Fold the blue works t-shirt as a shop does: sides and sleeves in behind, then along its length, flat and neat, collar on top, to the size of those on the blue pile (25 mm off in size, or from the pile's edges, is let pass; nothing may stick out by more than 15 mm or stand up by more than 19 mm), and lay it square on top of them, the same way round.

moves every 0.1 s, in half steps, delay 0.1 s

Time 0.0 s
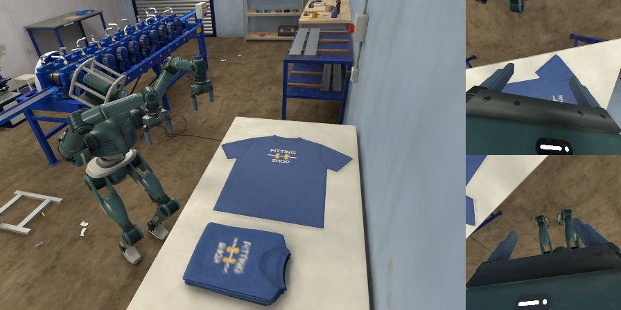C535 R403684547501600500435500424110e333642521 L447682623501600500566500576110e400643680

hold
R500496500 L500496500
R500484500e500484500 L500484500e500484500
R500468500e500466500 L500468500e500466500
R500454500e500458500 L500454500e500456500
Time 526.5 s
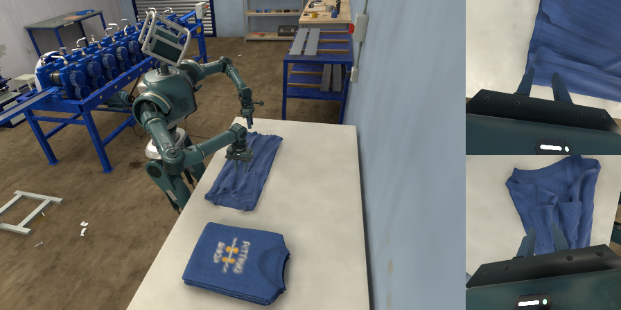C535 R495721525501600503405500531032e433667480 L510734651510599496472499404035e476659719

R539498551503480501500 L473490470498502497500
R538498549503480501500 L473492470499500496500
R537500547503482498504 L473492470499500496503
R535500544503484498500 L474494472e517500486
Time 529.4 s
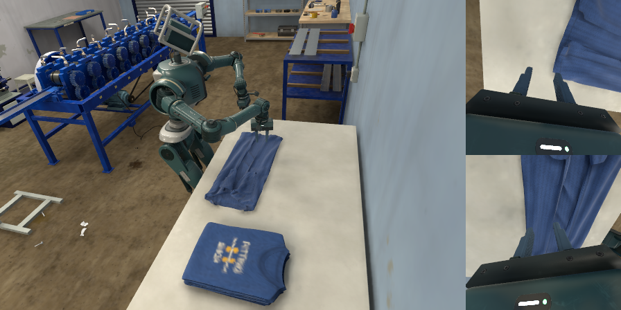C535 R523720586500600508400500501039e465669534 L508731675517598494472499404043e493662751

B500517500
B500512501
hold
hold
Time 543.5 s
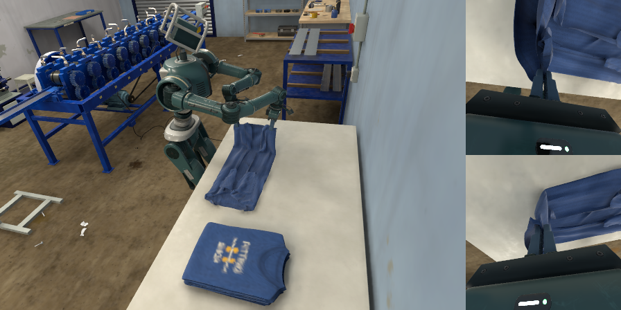C535 R537717606483598504468499405004e486663561 L491717622516598493467499406004e520672692

B498468500
B498466500
B498465500
B498464500
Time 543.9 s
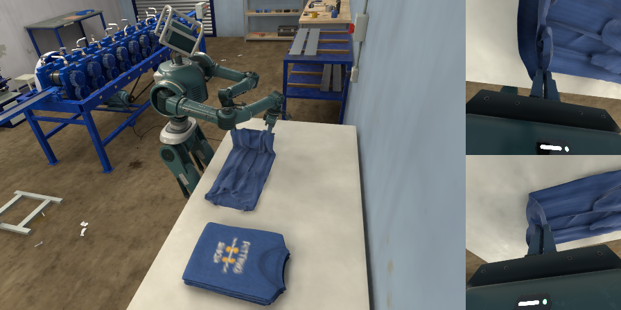C535 R532717593483598504468499405004e481663548 L486717609516598493467499406004e515672679

B498463500
B498462500
B498461500
B498461500
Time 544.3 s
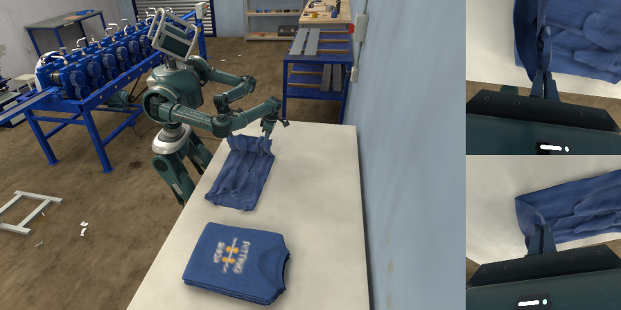C535 R527717577483598504468499405004e476663533 L481717593516598493467499406004e510672663

B498461500
B498461500
B498462500
B498463500
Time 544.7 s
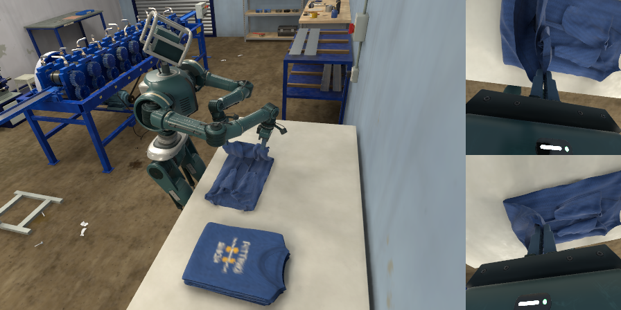C535 R522717560483598504468499405004e470663516 L475717576516598493467499406004e504672647

B498463500
B498464500
B498466500
B498468500
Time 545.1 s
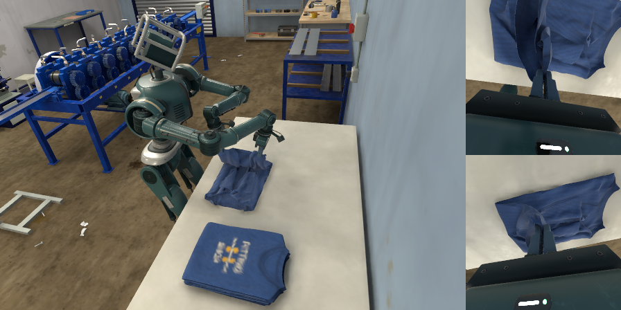C535 R516717545483598504468499405004e465663500 L470717561516598493467499406004e499672631

B498469500
B498471500
B498473500
B499476500
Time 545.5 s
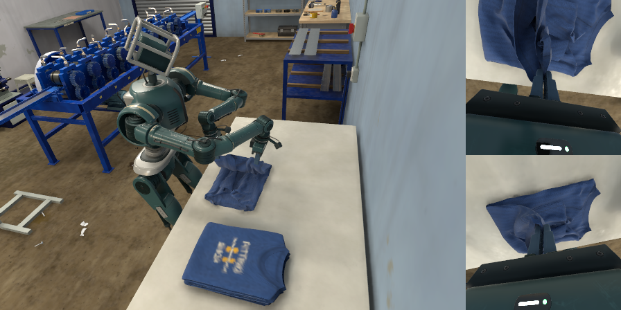C535 R512717532483598505468499405004e461663487 L466717549516598493467499406004e495672618

B499478500
B499481500
B499484500
B499487500
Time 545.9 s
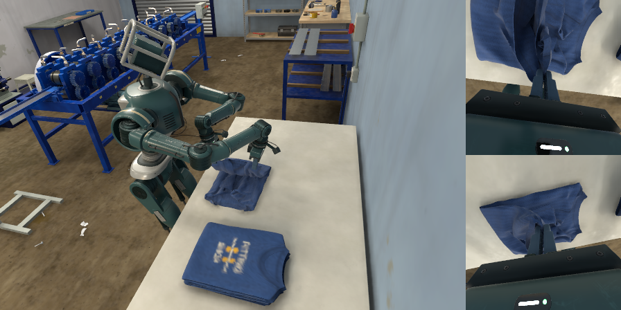C535 R509717524483598505468499405004e458663478 L463717540516598493467499406004e491672609

B499489500
B500492500
B500495500
hold
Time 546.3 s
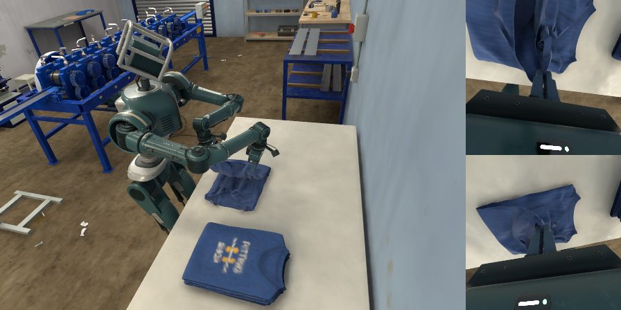C535 R508717519483598505468499405004e456663473 L462717536516598493467499406004e490672604

hold
hold
hold
hold
hold
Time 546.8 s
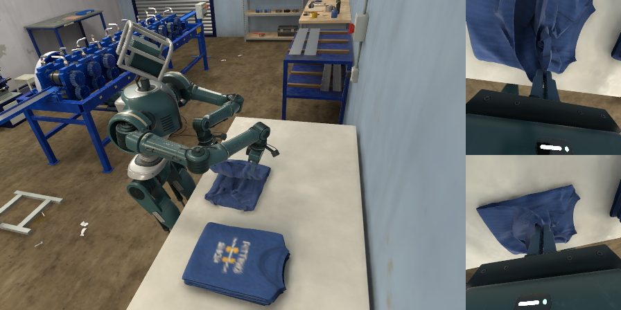C535 R508717519483598504468499405004e456663473 L462717536516598493467499406004e490672604

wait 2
R497510492 L497510492
R494518485502500499500 L494518485502500499500
R493526478 L494526480
R494530477504500499500 L493530478503500498500
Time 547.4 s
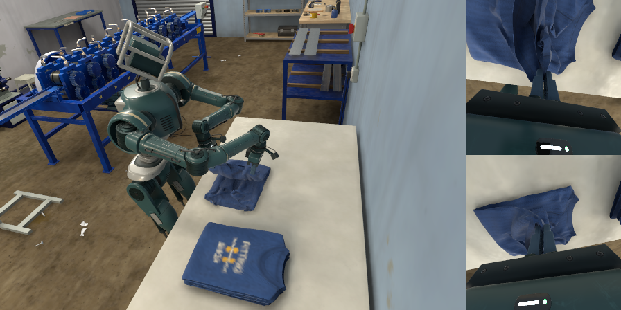C535 R507720517484599505468499405004e455664471 L461719533516598494467500406004e489673602

R494534477504500499500 L493534478
R492538474503500498500 L491536477504500499500
R492540474503500498500 L493540476
R493542476504500499500 L493542478503500498500
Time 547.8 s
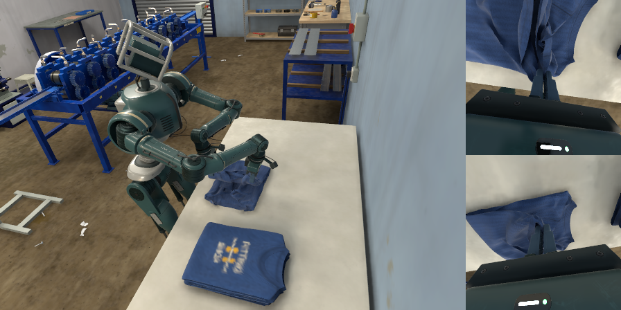C535 R505728512485599508468502405004e452668467 L459727528517598497467503406004e487676596

R494544480504500499500 L494542480503500498500
R495544482503500498500 L495542482503500498500
R495544482503500498500 L495544482503500498500
R494544485504500499500 L494542485
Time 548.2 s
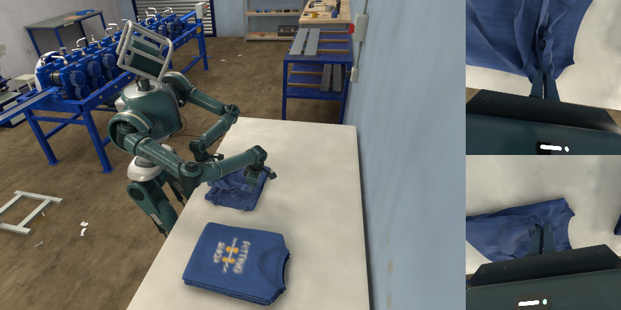C535 R504737507485598511468505405004e448673464 L458737524519598500467506406004e484680591

R495540486503502498500 L497540488503502501500
R497538488503500498500 L498536489504502499500
R499532491 L497532492503500498500
R498528494502500499500 L498526494
